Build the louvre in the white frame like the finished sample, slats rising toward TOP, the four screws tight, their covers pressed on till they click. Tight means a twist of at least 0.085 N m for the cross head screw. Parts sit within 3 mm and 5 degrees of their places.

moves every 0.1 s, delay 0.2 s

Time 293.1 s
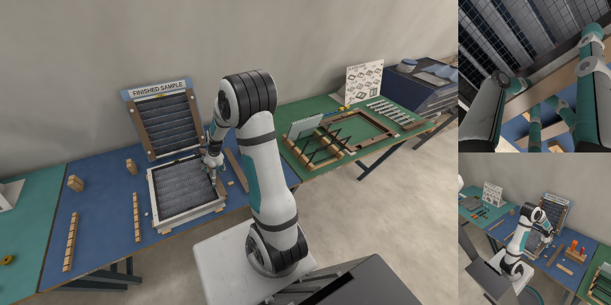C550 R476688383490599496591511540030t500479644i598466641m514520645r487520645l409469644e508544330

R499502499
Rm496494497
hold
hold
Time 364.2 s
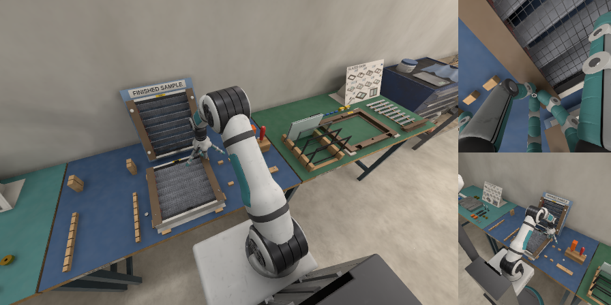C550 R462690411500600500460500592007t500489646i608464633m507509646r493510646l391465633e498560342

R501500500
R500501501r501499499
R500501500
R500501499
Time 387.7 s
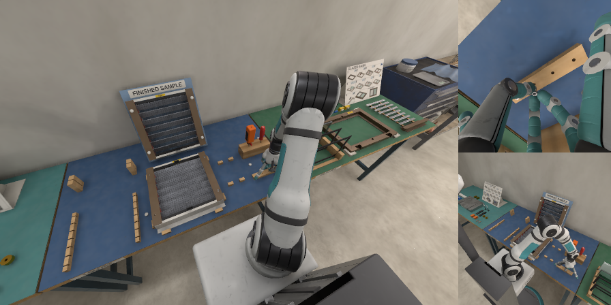C550 R556694393500600500460500592007t500488646i609465633m507509646r493509646l391465633e543547336

R472482486
R468483484
R463487481
R458491478
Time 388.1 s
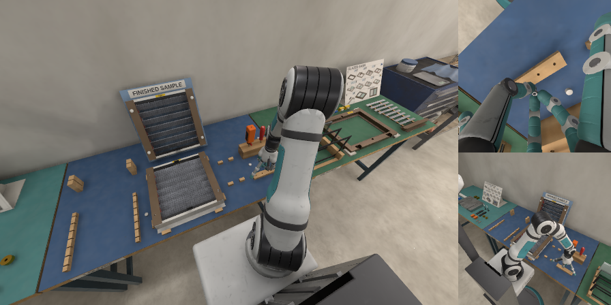C550 R548686389500600500460500592007t500488646i609465633m507509646r493509646l391465633e538541329

R454495477
R452498477
R452499475
R452499473
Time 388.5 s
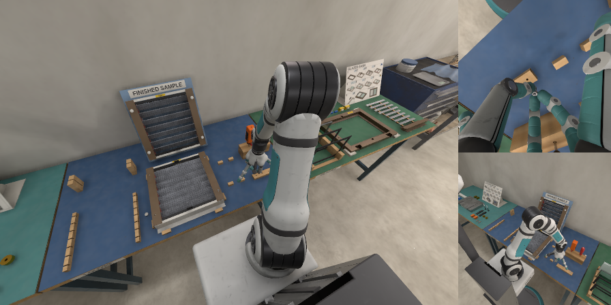C550 R530682381500600500460500592007t500488646i609465633m507509646r493509646l391465633e530536322

R452498474
R452498477
R451498478
R451498476
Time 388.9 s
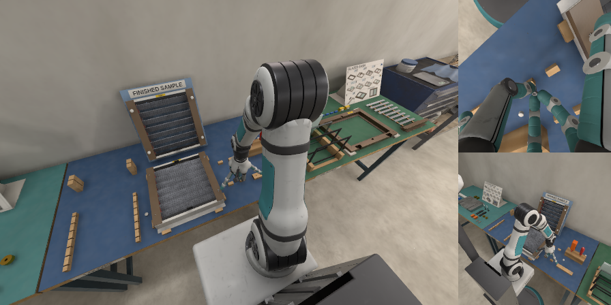C550 R509682370501600500460500592007t500488646i609465633m507509646r493509646l391465633e521534316

R451498476
R452498477
R453498478
R453498478
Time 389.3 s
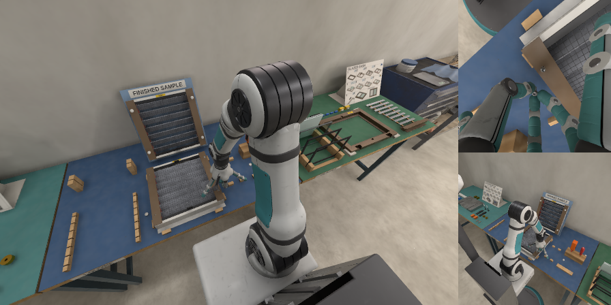C550 R488681360501600500460500592007t500488646i609465633m507509646r493509646l391465633e514533311

R454499477
R454499477
R453499477
R452499478
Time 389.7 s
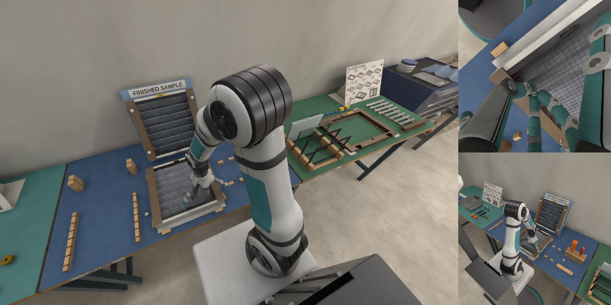C550 R468681350501600500460500592007t500488646i609465633m507509646r493509646l391465633e506534308

R452498478
R452497477
R453497477
R455498477
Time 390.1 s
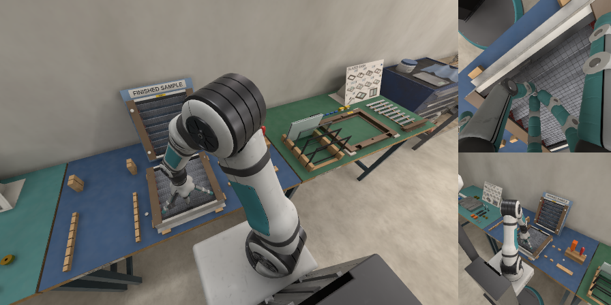C550 R447680341501600500460500592007t500488646i609465633m507509646r493509646l391465633e497536305

R458500479
R462501480
R468502484
R474502487
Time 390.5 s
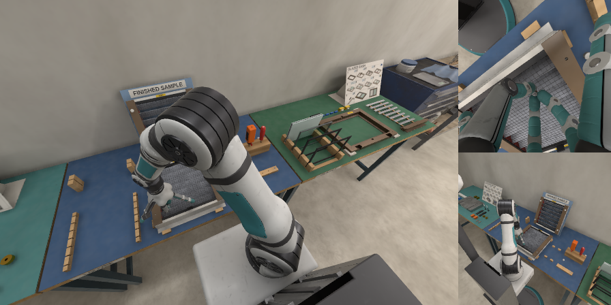C550 R427680331501600500460500592007t500488646i609465633m507509646r493509646l391465633e487540302

R481502491
R487501493
R494499496
hold
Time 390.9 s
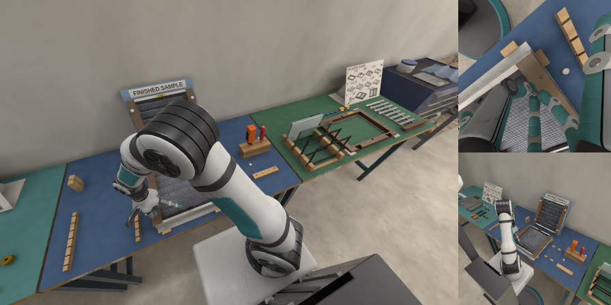C550 R415681325500600500460500592007t500488646i609465633m507509646r493509646l391465633e481544300

R501499500
hold
hold
hold
hold
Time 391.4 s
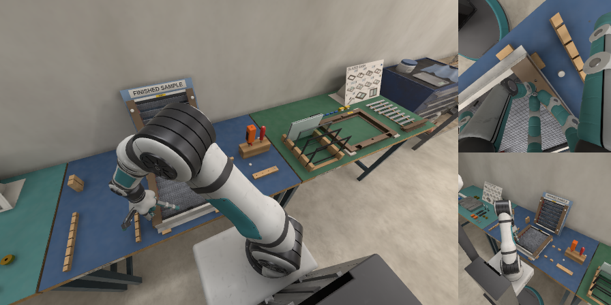C550 R413681325500600500460500592007t500488646i609465633m507509646r493509646l391465633e479545300

hold
R503499500
hold
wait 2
R500501501
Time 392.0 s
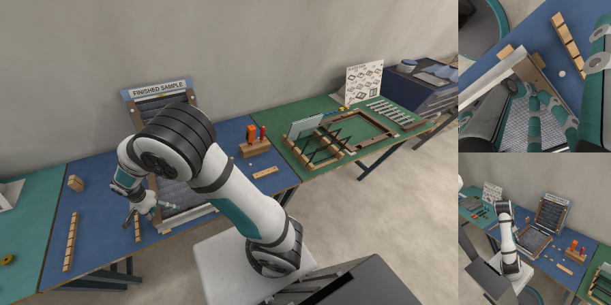C550 R414681325500600500460500592007t500488646i609465633m507509646r493509646l391465633e480544300

R500503502t500501499
R500506502
R500507501
R500508500t500501500
R501508500
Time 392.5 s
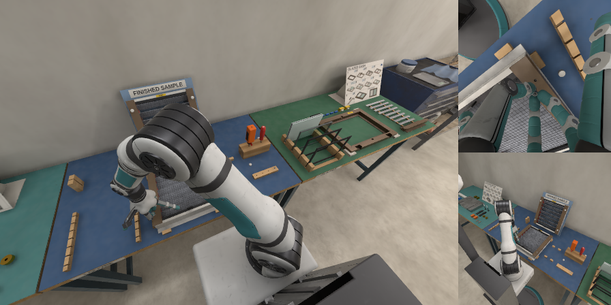C550 R413683325500600500460500592007t500488645i609465633m507509646r493509646l391465633e478546301

R501507500
R501504500
hold
hold
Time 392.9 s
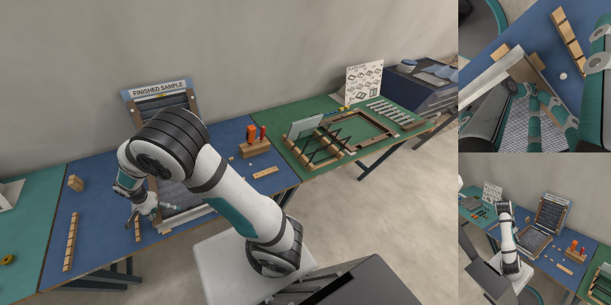C550 R413687326500600500460500592007t500489646i609465633m507509646r493509646l391465633e476548302

hold
R502500498m499499500
R503500497
R502501497
hold
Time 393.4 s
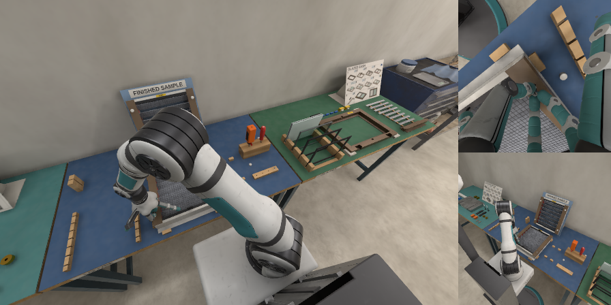C550 R413687326500600500460500592007t500489646i609465633m507509646r493509646l391465633e476548302

R502500499
Rm498499499
hold
R501499500
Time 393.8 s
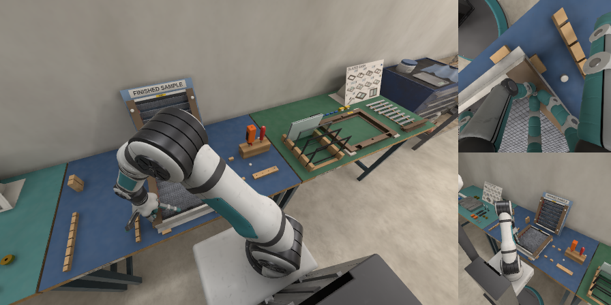C550 R413688325500600500460500592007t500489646i609465633m507509646r493509646l391465633e476548302

Rm499499499
R500499501
R500499501
hold
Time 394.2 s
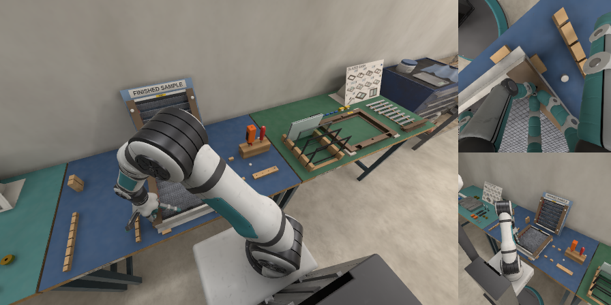C550 R413688325500600500460500592007t500489646i609465633m507509646r493509646l391465633e476548302

Rm500499500
R501499500
hold
hold
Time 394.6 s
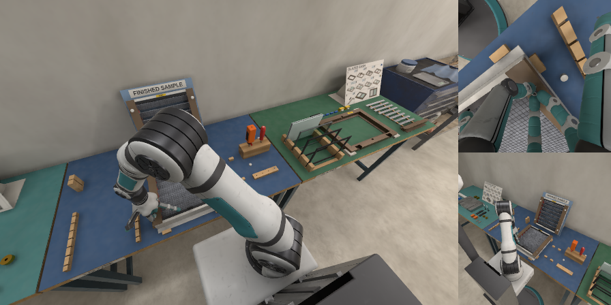C550 R413688325500600500460500592007t500489646i609465633m507509646r493509646l391465633e476548302

R501500499m499499499
R501501499
R501501499
R501501499
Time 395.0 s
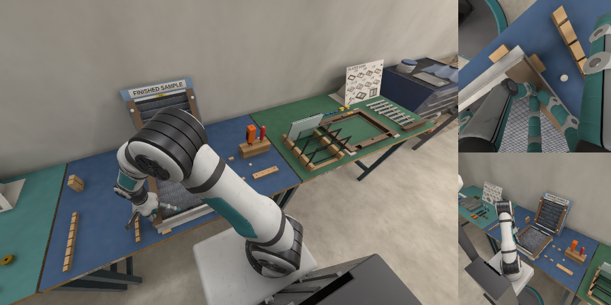C550 R413688325500600500460500592007t500489646i609465633m507509646r493509646l391465633e476548302

hold
hold
hold
hold
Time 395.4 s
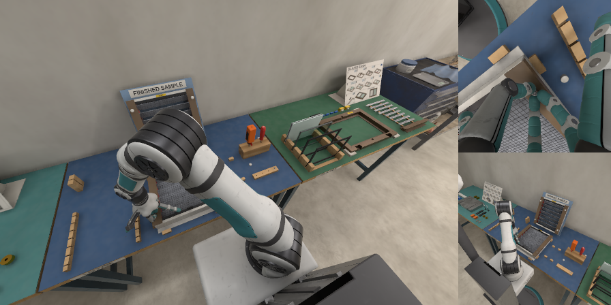C550 R413689325500600500460500592007t500489646i609465633m507509646r493509646l391465633e475549302

R501500500
R501501500
R501501500
Rm499500500
hold
Rr500499500
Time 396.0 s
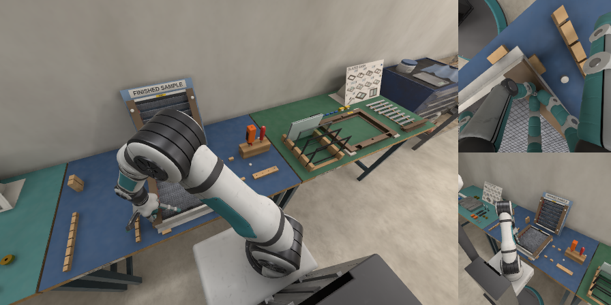C550 R413690325500600500460500592007t500489646i609465633m507509646r493509646l391465633e475549302

Rm499499499
hold
Rm500499500r501500500
Rt500499500m500501500r500501500
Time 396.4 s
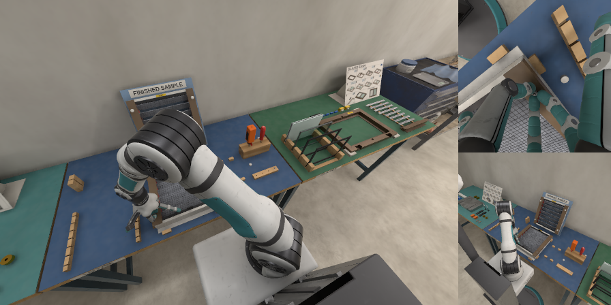C550 R413690325500600500460500592007t500489646i609465633m507509646r493509646l391465633e475549302

Rm501501500
Rt500498500m501501500
Rm501502500r499502500
Rt500496500i501500499m503504500r497504500l499500499
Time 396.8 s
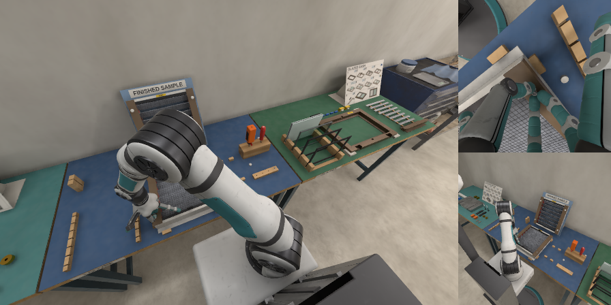C550 R413690325500600500460500592008t500488646i609465633m507510646r493509647l391465633e475549302

Rt500493500i502499498m504506500r495506500l497499498
Ri503499497l497499497
Rt500496501l496499496
Rl497499497
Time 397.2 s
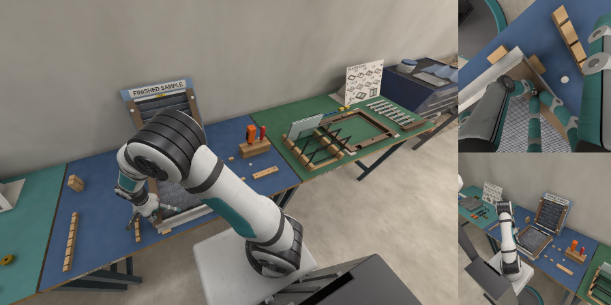C550 R413690325500600500460500592018t500483646i608465633m510514646r490513646l391465633e475549302

Rr500501500
Ri504498496r500501500
R502499500
hold
R502497499i504499496
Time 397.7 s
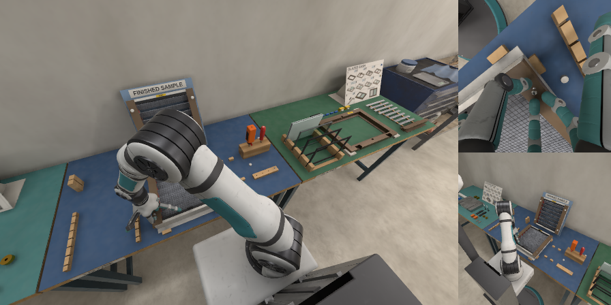C550 R413690325500600500460500592024t500480647i609465632m512516646r488516646l388464630e475549302

R502496499
R501495499
R501495500
R501496500
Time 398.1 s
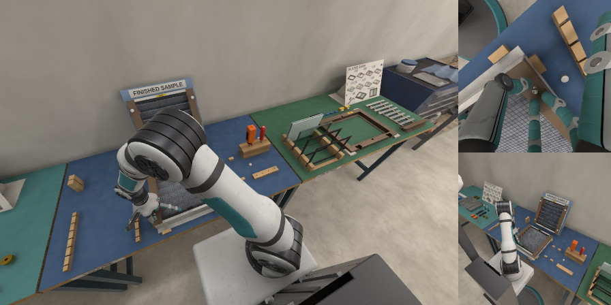C550 R413689325500600500460500592024t500480647i611464631m512516646r488516646l388464630e475549302

hold
hold
R502496499
R505493501
R513488505
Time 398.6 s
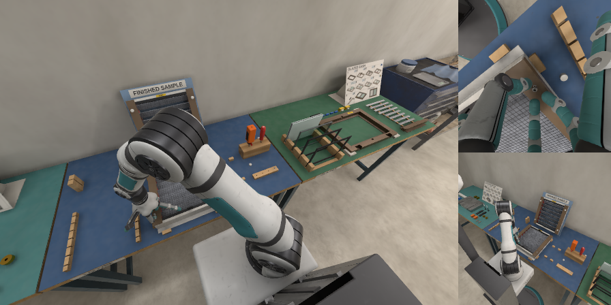C550 R413688325500600500460500592024t500480647i611464631m512516646r488516646l388464630e476548302

R523485510
R532484513
R538487516
R543492519
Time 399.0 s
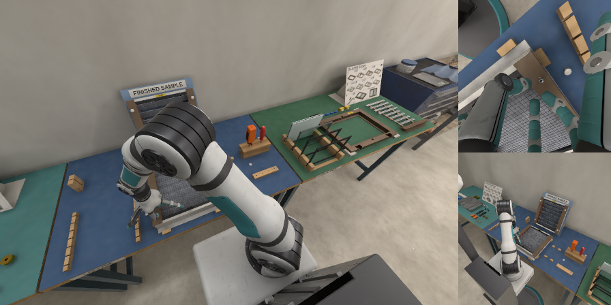C550 R418684328500600500460500592024t500480647i611464631m512516646r488516646l388464630e481544302

R547497522
R550500522
R550501522
R551502523
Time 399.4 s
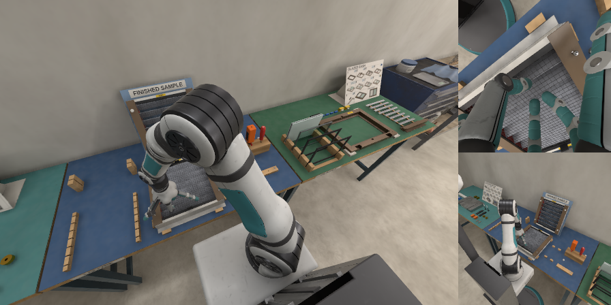C550 R435681336499600500460500592024t500480647i611464631m512516646r488516646l388464630e491538304

R552502524
R552503523
R551504523
R551503524
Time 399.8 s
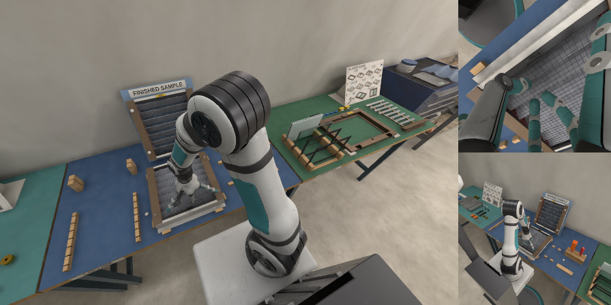C550 R457682346499600499460500592024t500480647i611464631m512516646r488516646l388464630e501535307

R552502525
R552502524
R551502524
R551502524
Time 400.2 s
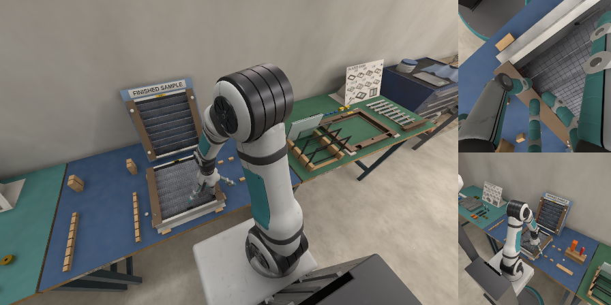C550 R478683356499600499460500592024t500480647i611464631m512516646r488516646l388464630e509534312

R552502525
R552503525
R552503524
R552501524
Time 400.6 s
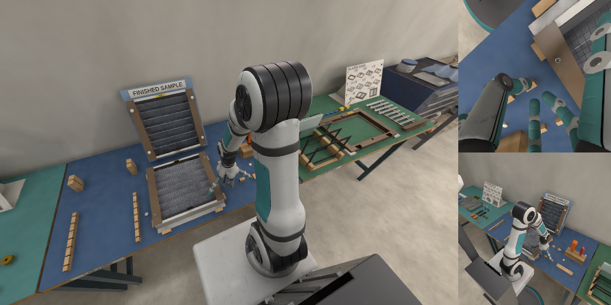C550 R500684367499600499460500592024t500480647i611464631m512516646r488516646l388464630e518535317

R552500523
R551501524
R550501524
R551502524
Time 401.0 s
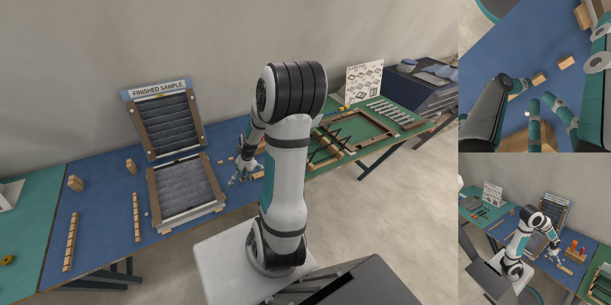C550 R522685377499600500460500592024t500480647i611464631m512516646r488516646l388464630e527537323

R552502523
R552501523
R551501522
R545505519
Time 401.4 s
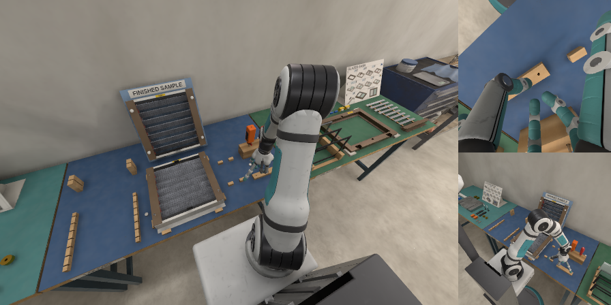C550 R543686387499600500460500592024t500480647i611464631m512516646r488516646l388464630e536541329

R536510515
R524514510
R514517504
R506517501
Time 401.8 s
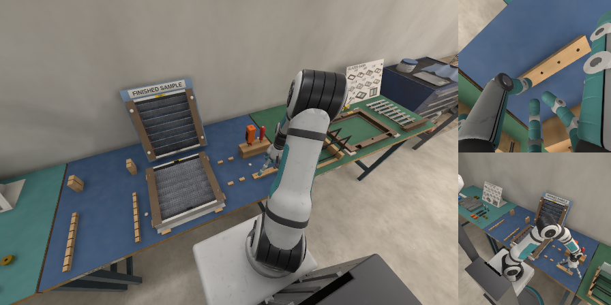C550 R562689395499600499460500592024t500480647i611464631m512516646r488516646l388464630e545546335

R502515499
R500511499
R500506499
R500503499
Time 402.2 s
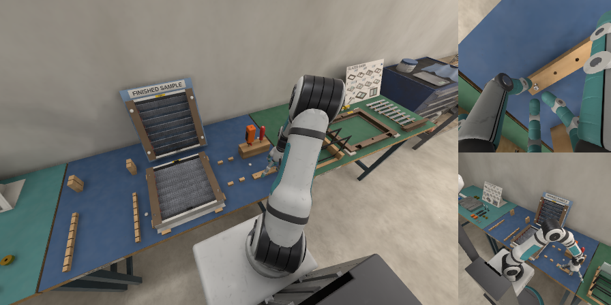C550 R566696397500600499460500592024t500480647i611464631m512516646r488516646l388464629e548551339

hold
hold
hold
hold
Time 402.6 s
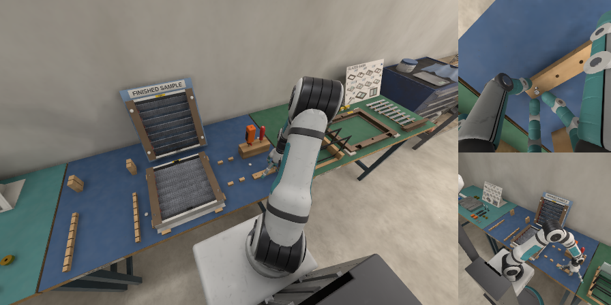C550 R566698397500600500460500592024t500480647i611464631m512516646r488516646l388464629e549553341

hold
R498499498
hold
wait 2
R500501499t500504500i502499498m499498500r502497500
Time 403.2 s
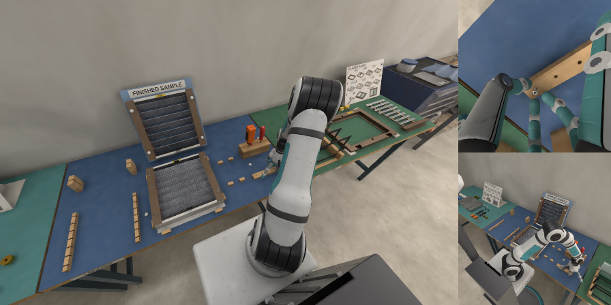C550 R566698397500600500460500592024t500480647i611464631m512516646r488516646l388464629e548552341

R500503499t500502499m500499499r501499499
Rt500506497i500500499m497496498r503496498l502501502
Rt500502500i502499498m499499500r501498500l499500500
Rt500501500r501499500
Rt500504499i501500499m498498499r502497499l503501503
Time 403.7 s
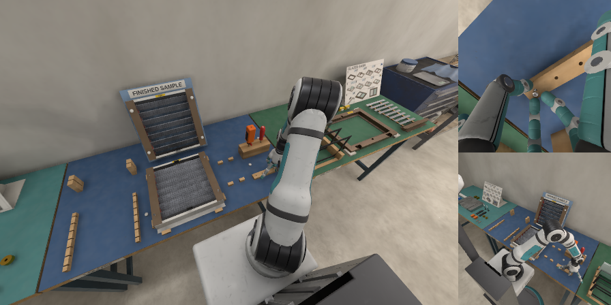C550 R566699397500600500460500592019t500483646i611464631m511515645r490514646l388464630e548553341

Rt500500501i502499498m500499501r500499501l500499500
Rt500503501m498497501r502497501l499499499
hold
Rt500503500i502500498m497496500r503497500
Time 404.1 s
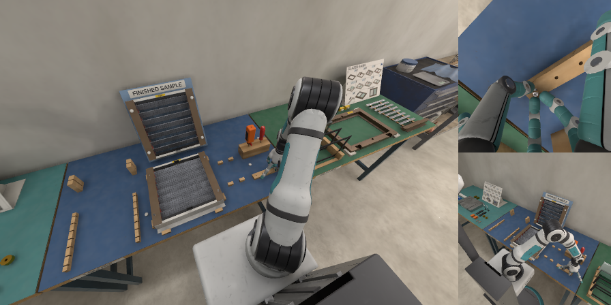C550 R566699397500600500460500592014t500487645i610464632m509513645r491512645l389464632e548553341

Rt500502499i500501500m498498499r502498499
Rt500502499i498501501m499498499r502498499l502501501
Rt500501500i502499498r501499500l500500499
Rt500501499i502499498m499498499r501499499l501500501
